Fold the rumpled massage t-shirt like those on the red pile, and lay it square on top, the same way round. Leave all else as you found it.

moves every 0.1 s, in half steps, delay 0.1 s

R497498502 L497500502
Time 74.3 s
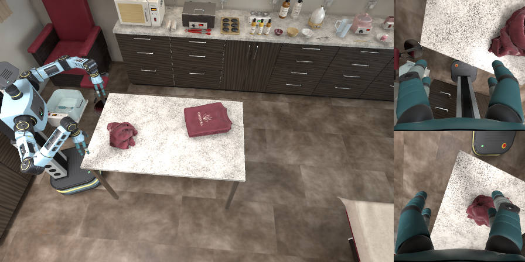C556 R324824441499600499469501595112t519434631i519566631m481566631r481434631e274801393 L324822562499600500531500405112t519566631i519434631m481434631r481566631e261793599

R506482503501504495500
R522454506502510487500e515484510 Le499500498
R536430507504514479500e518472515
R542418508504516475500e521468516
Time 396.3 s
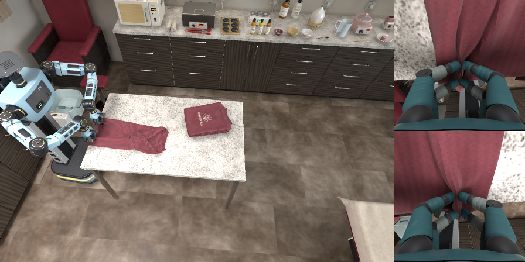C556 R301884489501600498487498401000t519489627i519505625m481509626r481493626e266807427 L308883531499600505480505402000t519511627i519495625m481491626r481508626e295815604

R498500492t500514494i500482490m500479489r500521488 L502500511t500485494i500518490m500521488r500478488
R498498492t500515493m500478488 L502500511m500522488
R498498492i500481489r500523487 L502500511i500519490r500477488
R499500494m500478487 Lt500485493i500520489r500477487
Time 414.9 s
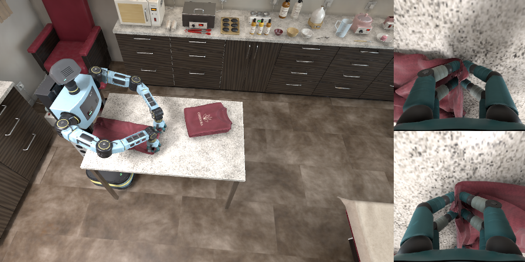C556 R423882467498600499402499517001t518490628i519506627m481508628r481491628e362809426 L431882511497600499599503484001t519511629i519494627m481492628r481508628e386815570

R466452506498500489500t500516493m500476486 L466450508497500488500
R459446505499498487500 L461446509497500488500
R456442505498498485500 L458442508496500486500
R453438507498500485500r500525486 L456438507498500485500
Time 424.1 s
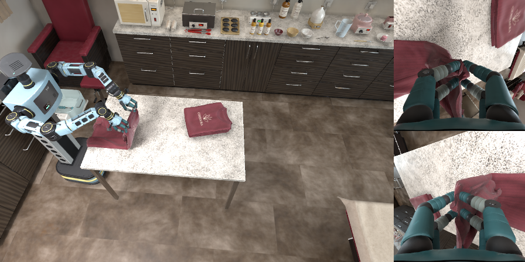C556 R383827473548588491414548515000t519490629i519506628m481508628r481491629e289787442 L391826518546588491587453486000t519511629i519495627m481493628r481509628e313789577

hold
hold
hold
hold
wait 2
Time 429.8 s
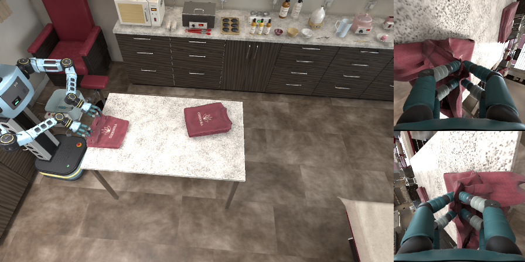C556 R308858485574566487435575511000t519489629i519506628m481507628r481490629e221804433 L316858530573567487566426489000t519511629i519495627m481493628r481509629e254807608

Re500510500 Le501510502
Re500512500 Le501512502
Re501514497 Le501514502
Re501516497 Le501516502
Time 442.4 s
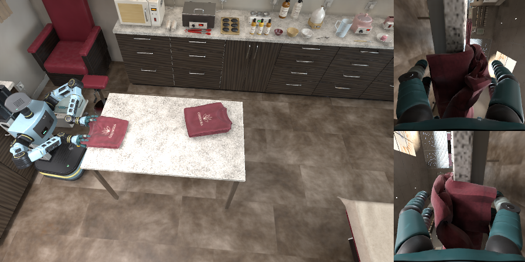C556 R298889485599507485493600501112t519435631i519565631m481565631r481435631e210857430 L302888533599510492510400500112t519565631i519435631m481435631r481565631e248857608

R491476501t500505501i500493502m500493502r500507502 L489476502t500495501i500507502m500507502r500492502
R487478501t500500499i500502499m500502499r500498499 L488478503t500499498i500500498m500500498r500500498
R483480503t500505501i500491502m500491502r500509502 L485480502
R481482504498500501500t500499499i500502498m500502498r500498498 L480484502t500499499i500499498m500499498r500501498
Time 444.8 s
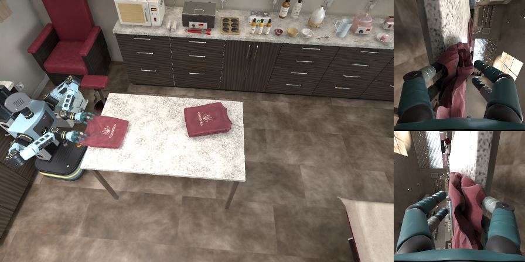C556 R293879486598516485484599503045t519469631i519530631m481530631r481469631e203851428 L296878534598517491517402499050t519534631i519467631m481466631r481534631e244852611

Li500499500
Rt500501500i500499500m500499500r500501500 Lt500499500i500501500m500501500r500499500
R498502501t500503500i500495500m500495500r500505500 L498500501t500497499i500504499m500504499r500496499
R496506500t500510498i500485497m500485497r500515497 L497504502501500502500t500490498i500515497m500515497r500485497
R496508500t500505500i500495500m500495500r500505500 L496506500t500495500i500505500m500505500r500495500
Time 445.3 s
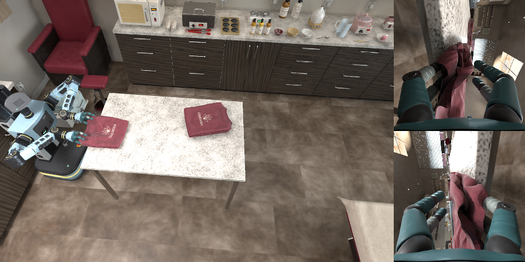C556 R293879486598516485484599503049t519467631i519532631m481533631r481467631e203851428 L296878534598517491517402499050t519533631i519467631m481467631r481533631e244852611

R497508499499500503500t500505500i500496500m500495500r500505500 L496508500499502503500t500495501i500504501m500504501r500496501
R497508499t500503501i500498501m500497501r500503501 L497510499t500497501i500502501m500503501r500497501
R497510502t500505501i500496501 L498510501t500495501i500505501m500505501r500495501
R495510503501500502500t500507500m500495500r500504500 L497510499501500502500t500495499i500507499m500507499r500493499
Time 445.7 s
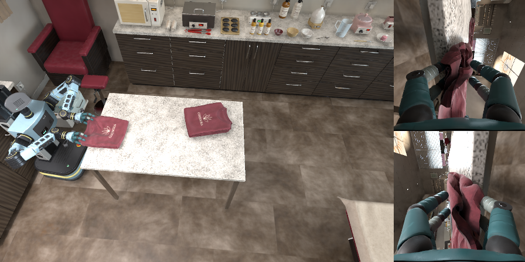C556 R293881486597517485483599502033t519475631i519524631m481524631r481476631e204852428 L296880534598519491519402499035t519525631i519475631m481475631r481525631e245853611

R495508503i500495500m500494500r500506500 L496510500501500502500t500486496i500520494m500520494r500480494
R496508500501500502500t500504500m500496500r500504500 L496510500t500478491i500531486m500531486r500469486
R496508500t500510497i500484495m500484495r500516495 L497510502499502503500t500478491i500531484m500531484r500469484
R496508500499500503500t500518493i500473488m500473488r500526488 L497508502t500484493i500523488m500523488r500477488
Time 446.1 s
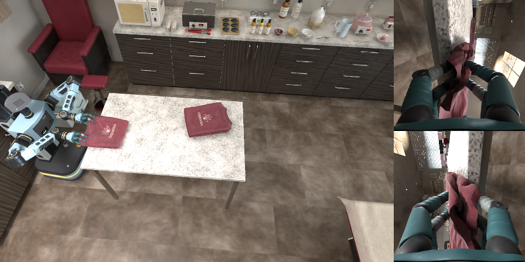C556 R292883486597518485482598503023t519481631i519520631m481519631r481481631e204853428 L295882534598519491519402499005t519512628i519491627m481491627r481509627e245853611

R496508500t500522490i500468483m500468483r500532483 L497508502
R496506500t500517492i500475486 L496506500501500502500
Lt500485493i500522488m500523487r500477487
R498502501 L498502501t500484493i500523487
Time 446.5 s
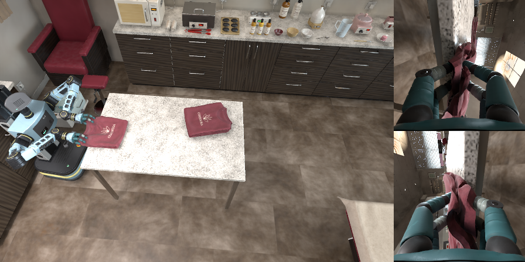C556 R292884486597519485481598503004t519489628i519509628m481509628r481490628e204853428 L295883534597521490521402499004t519511628i519491627m481491628r481509628e245854611

Rm500475486 Lr500476486
hold
Lm500524487
Lm500524486
Rm500475485
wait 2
R502490499500500504500 L503488501500500504500
R506480499502502511500 L509478499501502509500
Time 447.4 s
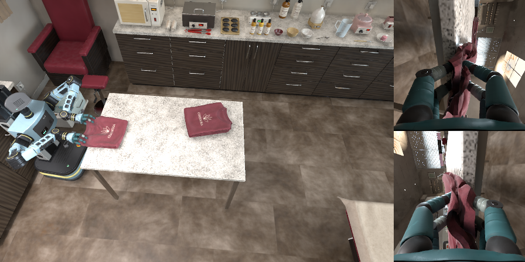C556 R292884486597519485481598503004t519489628i519509628m481509628r481490628e204853428 L295884534597521490521402499004t519511628i519491628m481491628r481509628e245854612

R511468498502502515500e488480507 L513464499501502513500
R513462499503502517500e489478509 L517458497501504518500
R516458500504500519500e490478510 L521452497502504520500
R518454499503500521500 L524448498503504521500
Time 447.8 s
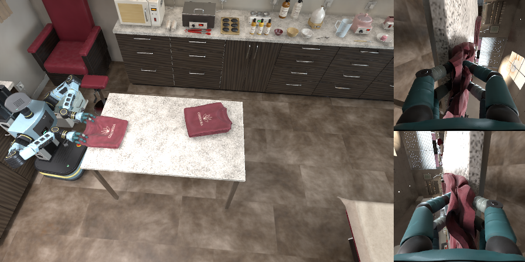C556 R294880486595527484473596504004t519489628i519509628m481509628r481490628e202850429 L298878534595529489529404498004t519511628i519491628m481491628r481509628e243852614

R521452497504500523500i500476486 L526446497504504523500i500524486
R523448496505500525500 L528444496502504524500
R525450495505500525500 L530444496503504526500t500484493
R526450497503500526500 L533444497502504524500e495484484
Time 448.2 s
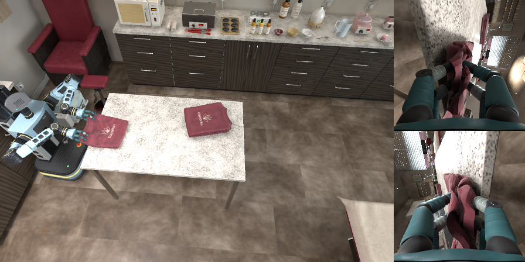C556 R297874485591539485462592506004t519490628i519509628m481509629r481490628e202847431 L302871533591540488540409495004t519511628i519491628m481491628r481509628e242851613

R526452497502500524500t500516493r500526486 L533446497502504524500e497484479
R526452497504500523500 L533450497502504524500t500484492i500525485m500525485r500475486e498486473
R523454496505500520500 L533454497501504522500
R523458496505502520500i500474485m500474484r500526485 L530458496502504520500
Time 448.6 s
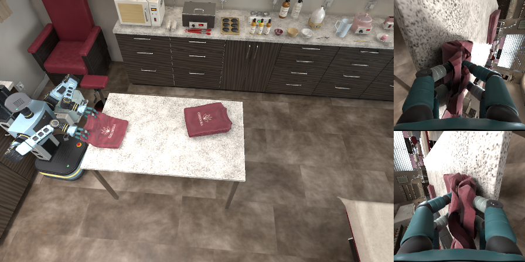C556 R302865484583554486447584508003t519490628i519510629m481510629r481491629e205844436 L308862532582555487555417492004t519510628i519490629m481491628r481509628e242848609

R520464495503502517500t500516492m500473484 L527462498501504518500i500526485
R517470497502500515500 L521466500501502513500
R509480499 L512478500501502509500
Ri500473484 L504488500
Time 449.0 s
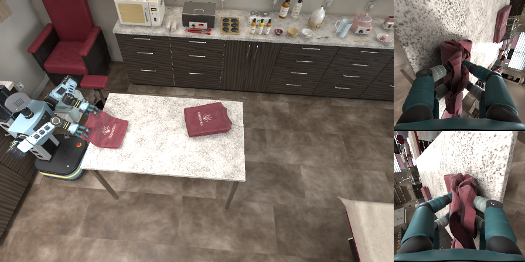C556 R305860483578562486439579510003t519491628i519510629m481510629r481491629e207843440 L313857532576563487563423491004t519510628i519490629m481490629r481508628e242847604

hold
hold
hold
L498498501
R498494501e499492503 L498494501
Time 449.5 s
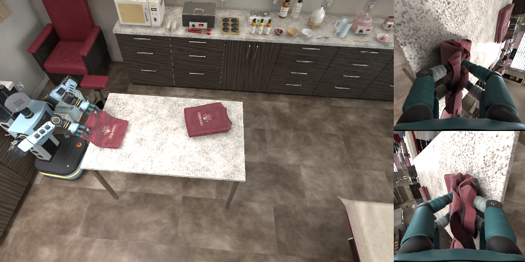C556 R306859483577563487438578510003t519491628i519510629m481510629r481491629e208843441 L314855532575565486564424490004t519510628i519490629m481490629r481508628e242847603

R498488501e500484504 L498486501e501488497
R498476501e500476504 L498476501e501478497
R497466499e501468502 L498466501e501468497
R497456499e504458502 L497456499e501458497
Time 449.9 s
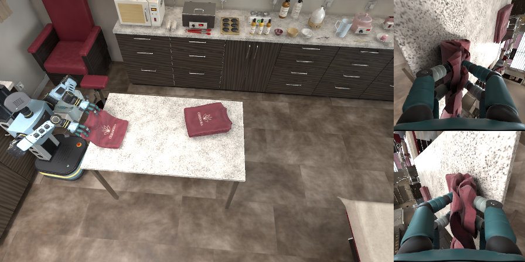C556 R306857483577563487438578510003t519491628i519510629m481510629r481491629e207841442 L314853532575564486564424490004t519510628i519490629m481490629r481508628e242845603

R497446499e504450502 L497446499e501450497
R498436501e503446505 L496436500e500444496
R498436501e503446505 L497436502e500446496
R498440501e503448505 L497440502e501448497
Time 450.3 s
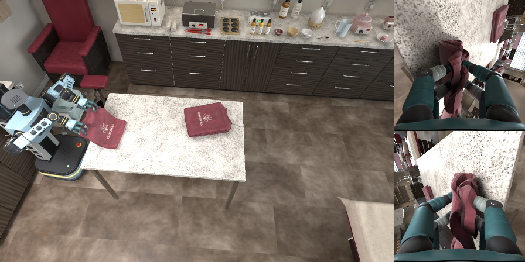C556 R306846483576563487438578510003t519491628i519510629m481510629r481491629e207831442 L313843531575564486564424490004t519510628i519490629m481490629r481508628e242835603

R498444501e504450502 L498444501e501450497
R498448501e503450501 L498448501e502450499
R498448501e503450501 L498448501e502450499
R498446501e503448501 L498446501e501448497
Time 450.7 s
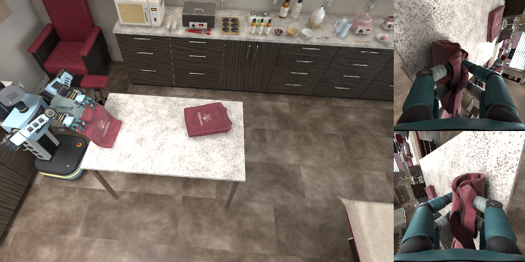C556 R306839483577563487438578510003t519491628i519510629m481510629r481491629e208824442 L314835532575565486564424490004t519510628i519490629m481490629r481508628e242828603

R497446499e503448501 L498446501e502448499
R496444500e503446501 L497444499e501446497
R496446500e503446501 L497446499e502448499
R498444501e504446502 L498444501e501446497
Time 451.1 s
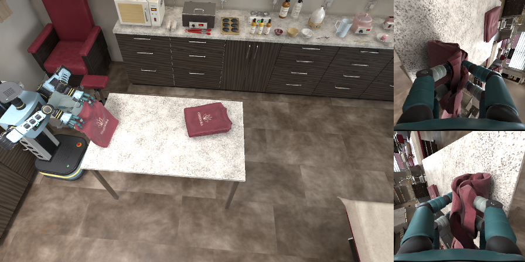C556 R306829483577563487438578510003t519491628i519510629m481510629r481491629e207813442 L314825531575564486564424490004t519510628i519490629m481490629r481508628e242817602

R498444501e504446502 L498446501e502448499
R498442501e504446502 L497444502e501446497
R497444502e504448502 L497444502e502448499
R497448502e503448501 L497446502e502448499
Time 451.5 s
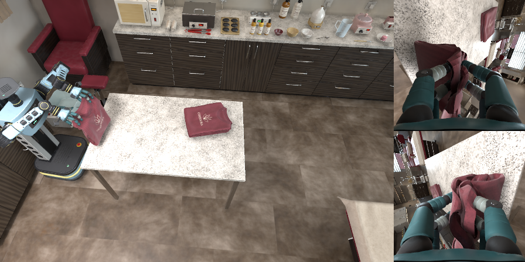C556 R306820483577563487438578510003t519491628i519510629m481510629r481491629e207806442 L314817531575565486564424490004t519510628i519490629m481490629r481508628e242810603

R498446501e503448501 L498446501e502448499
R497446499e503446501 L498446501e501448497
R497444499e504446502 L498444501e501448497
R497444499e504448502 L496444500e501448497
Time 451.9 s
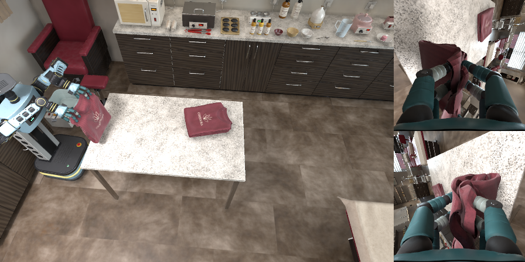C556 R306812483577563487438578510003t519491628i519510629m481510629r481491629e208797442 L314808532575565486564424490004t519510628i519490629m481490629r481508628e242801603

R498446501e504448502 L496444500e501448497
R498448501e504448502 L497448499e502450499
R497446502e504448502 L498446501e501448497
R497446502e503448501 L498448501e502450499
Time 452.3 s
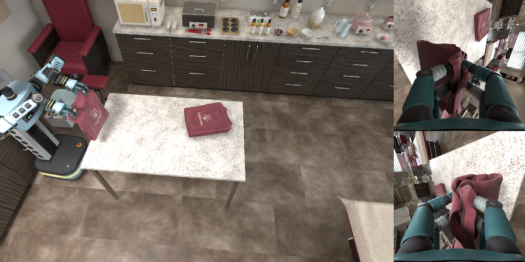C556 R306802483577563487438578510003t519491628i519510629m481510629r481491629e207786442 L314798531575565486564424490004t519510628i519490629m481490629r481508628e242790603

R496446500e503448501 L497446502e502448499
R497446499e503448501 L497446502e502448499
R497450499e503448501 L497450502e502450499
R498458501e503452498 L498458501e504452502
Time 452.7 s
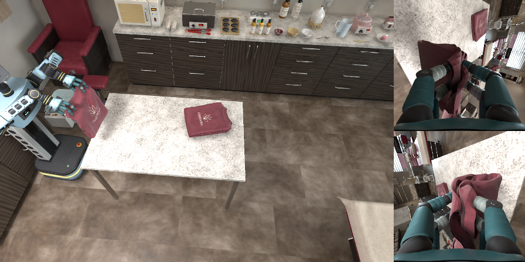C556 R306794483577563487438578510003t519491628i519510629m481510629r481491629e207780442 L314790532575564486564424490004t519510628i519490629m481490629r481508628e242783603

R498468501e503462498 L498468501e503464501
R498480501e504476500 L498480501e503478501
hold
hold
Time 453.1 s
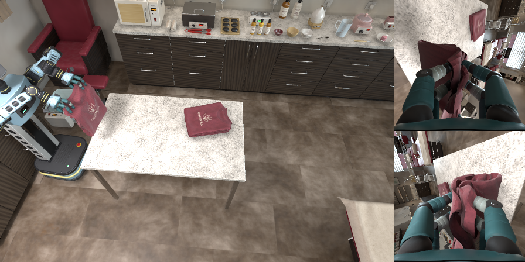C556 R306789483577563487438578510003t519491628i519510629m481510629r481491629e207772441 L314786531575564486564424490004t519510628i519490629m481490629r481508628e242776603

hold
hold
hold
hold
B501497500
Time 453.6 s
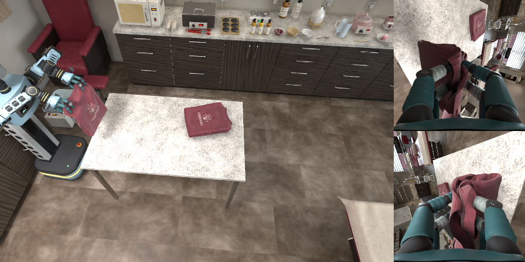C556 R306789483577563487438578510003t519491628i519510629m481510629r481491629e207772441 L314786532575564486564424490004t519510628i519490629m481490629r481508628e242776603

B503492501
B505486501
B507480501
B508474501
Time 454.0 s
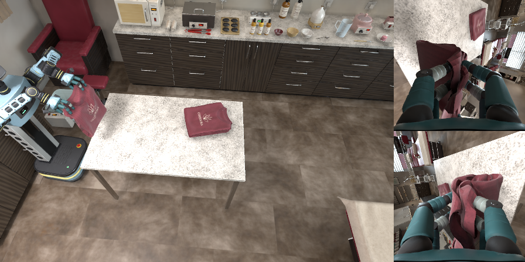C556 R307789479577563487438578510003t519491628i519510629m481510629r481491629e209772436 L315785527575564486564424491004t519510628i519490629m481490629r481508628e243776598

B510469502
B512463503
B514458503
B516454503
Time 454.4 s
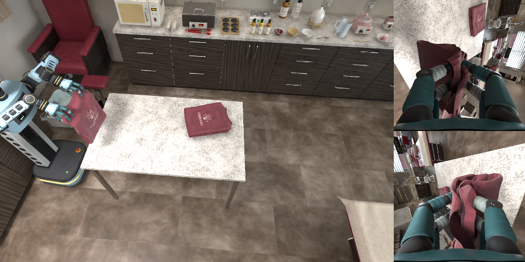C556 R310789466577563487438578509003t519491628i519510629m481510629r481491629e211772425 L317785514575564487564424491004t519510628i519490629m481490629r481508628e244776587

B517450503
B518446503
B519442504
B521439504
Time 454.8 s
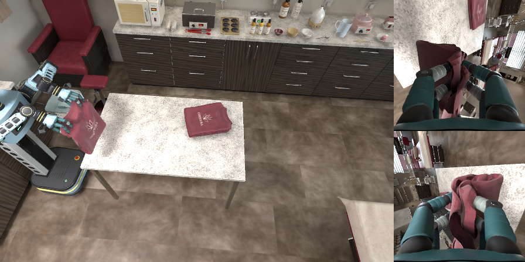C556 R315789441577563488438578509003t519491628i519510629m481510629r481491629e217772397 L321785489575564488564424492004t519510628i519490629m481490629r481508628e248776559

L496498498 B522436504
B522434504
B523432504
B523431504
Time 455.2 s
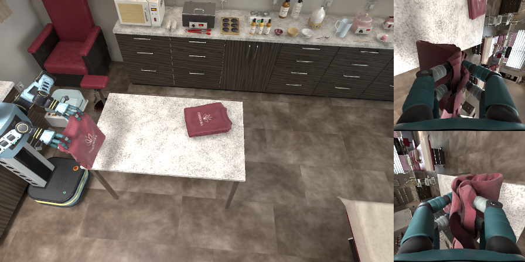C556 R321789413577563489438578508003t519491628i519510629m481510629r481491629e224772368 L327786461576565489564424492004t519510628i519490629m481490629r481508628e253776530

B523430505
B524430505
R496498500 B524430504
B523431504
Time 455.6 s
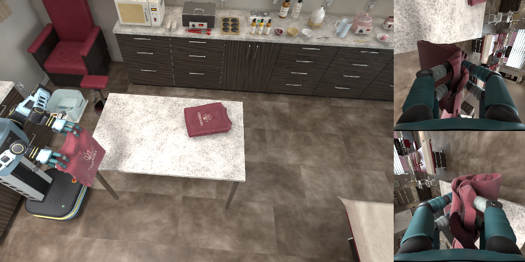C556 R327789383577563490438578507003t519491628i519510629m481510629r481491629e231772337 L333785432576564490564424493004t519510628i519490629m481490629r481508628e258776500

B523432505
B522434504
B521436504
B521439504
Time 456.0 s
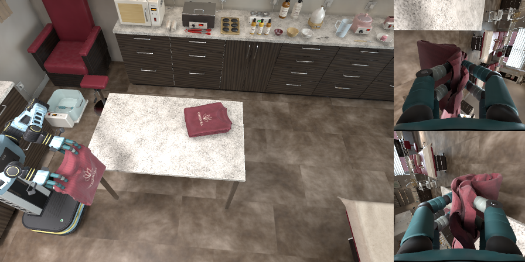C556 R334789355577563491437578507003t519491628i519510629m481510629r481491629e238772308 L339785404576565491564424494004t519510628i519490629m481490629r481508628e263776471

B520442504
B518446503
B517450503
B516454503
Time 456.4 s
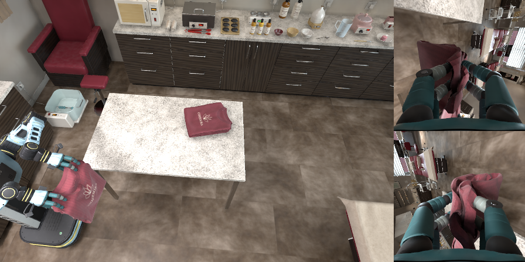C556 R340789334577563492437578506003t519491628i519510629m481510629r481491629e243772289 L344786383576565492564424494004t519510628i519490629m481490629r481508628e267776453

B514458503
B512463502
B510469502
B508475502
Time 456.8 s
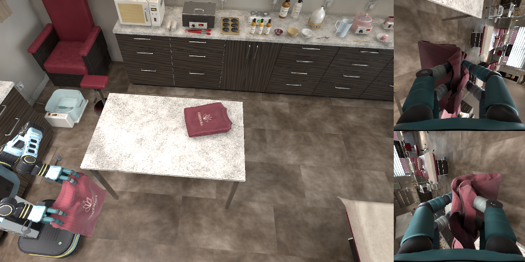C556 R344789316577563493437578506003t519491628i519510629m481510629r481491629e249772267 L348785365576565492564424495004t519510628i519490629m481490629r481508628e271776432

B507480501
B505486501
B503491501
hold
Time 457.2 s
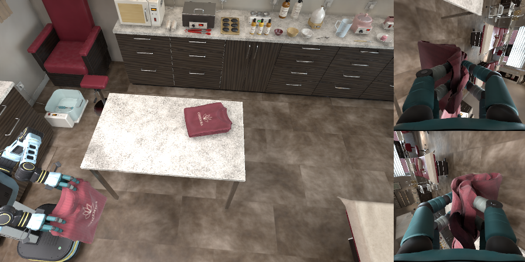C556 R346789310577563493437578505003t519491628i519510629m481510629r481491629e251772261 L350786359576565492564424495004t519510628i519490629m481490629r481508628e273776425

B502500500
B504501500
B506500500
B509499500
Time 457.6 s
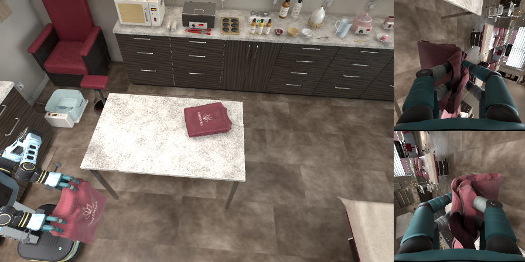C556 R347789311577563493437578505003t519491628i519510629m481510629r481491629e253772261 L351785359576564492564424496004t519510628i519490629m481490629r481508628e274776425

B512498501
B514498501
B517499501
B519499501
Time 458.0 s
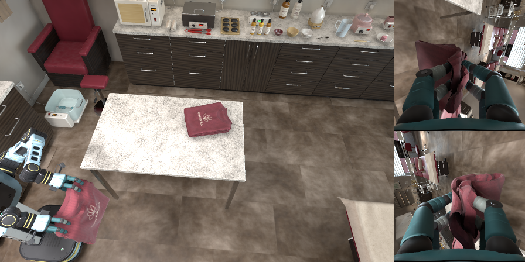C556 R353789309577563493437578505003t519491628i519510629m481510629r481491629e259772260 L357785358576564493564424495004t519510628i519490629m481490629r481508628e280776424

B521498501
B524497501
B527497501
B529498501
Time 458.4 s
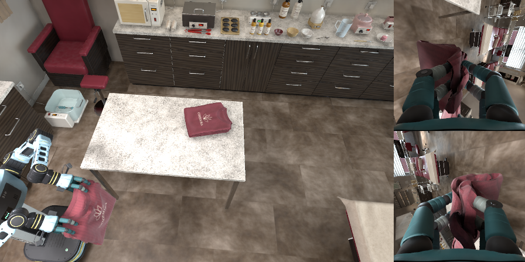C556 R363789308577563493437578505003t519491628i519510629m481510629r481491629e269772258 L367785357576564493564424496004t519510628i519490629m481490629r481508628e290776422

B530498502
B533497502
B535496502
B537496501
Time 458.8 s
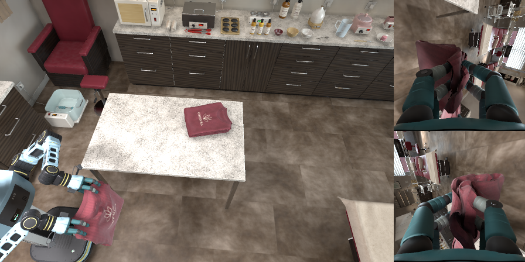C556 R376789307578563494437578505003t519491628i519510629m481510629r481491629e279772256 L379785356576564493564424496004t519510628i519490629m481490629r481508628e300776421

B539496502
B541497502
B543496502
B545496502
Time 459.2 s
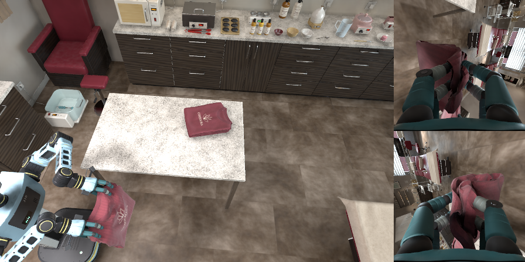C556 R393789304577563494437578504003t519491628i519510629m481510629r481491629e297772254 L396785353576564494564424496004t519510628i519490629m481490629r481508628e316776418

B547496503
B548496502
B550495502
B552495502
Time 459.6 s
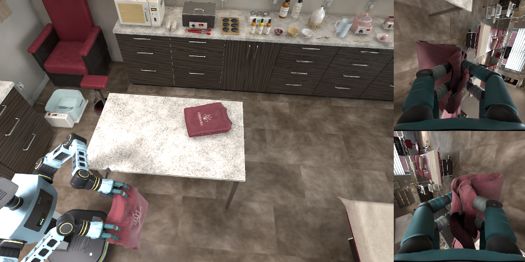C556 R414789302578563495437578504003t519491628i519510629m481510629r481491629e317772251 L416785351576565494564424497004t519510628i519490629m481490629r481508628e335776416

B553495503
B554495503
B555495503
B556495503
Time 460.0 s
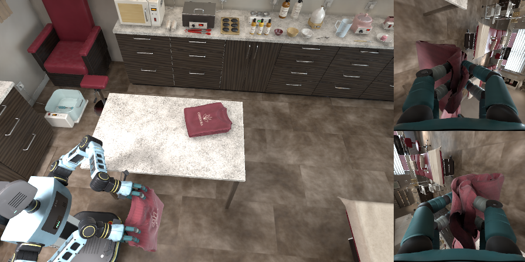C556 R440789300578563495437578503003t519491628i519510629m481510629r481491629e347772247 L442785348576564495564424497004t519510628i519490629m481490629r481508628e363776412

B557495503
B559495503
B560494502
B560494502
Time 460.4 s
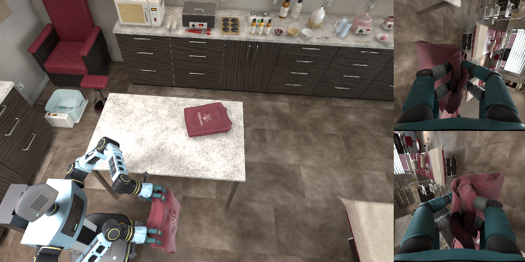C556 R465789297578563496437578503003t519491628i519510629m481510629r481491629e373772244 L467785346576564495564424498004t519510628i519490629m481490629r481508628e388776409

B561495503
B561495503
B562494503
B562494503
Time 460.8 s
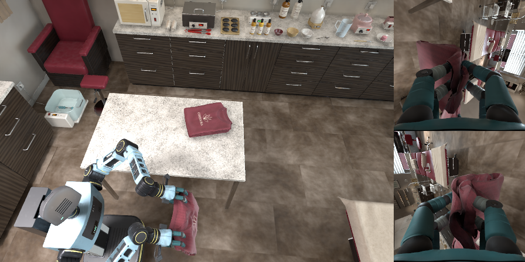C556 R492789295578563497437578502003t519491628i519510629m481510629r481491629e400772241 L493785344576564496564424499004t519510628i519490629m481490629r481508628e413776406

B562494503
B562494503
B563495503
B563495503
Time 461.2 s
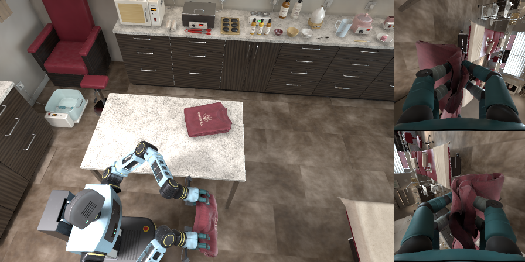C556 R519789293578563497437578502003t519491628i519510629m481510629r481491629e427772238 L520785341576564497564424499004t519510628i519490629m481490629r481508628e440776403

B563494503
B562494503
B562494503
B561495503
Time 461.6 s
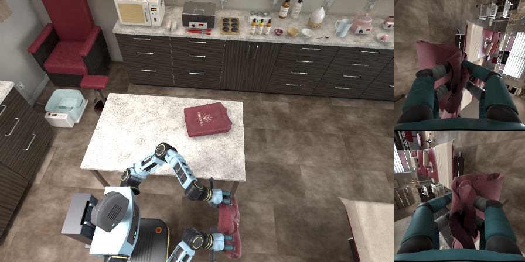C556 R547789291578563498437578501003t519491628i519510629m481510629r481491629e455772235 L547785339576565497565424500004t519510628i519490629m481490629r481508628e466776400

B561495503
B560495503
B559494503
B558494503
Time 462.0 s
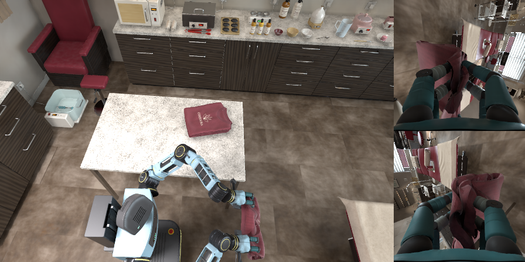C556 R573789290578563499437578501003t519491628i519510629m481510629r481491629e482772233 L573786338576565498565424500004t519510628i519490629m481490629r481508628e491776398

B558495503
B557495503
B555495503
B554495503
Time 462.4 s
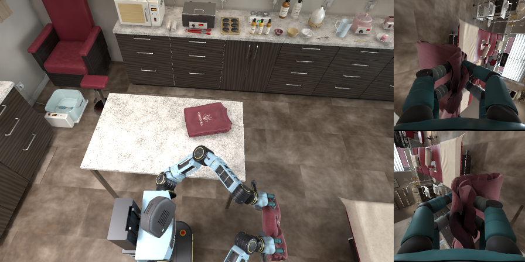C556 R595789288578563499437578500003t519491628i519510629m481510629r481491629e501772231 L595785337576565499565424501004t519510628i519490629m481490629r481508628e510776397

B553495502
B551495502
B549496502
B548496503
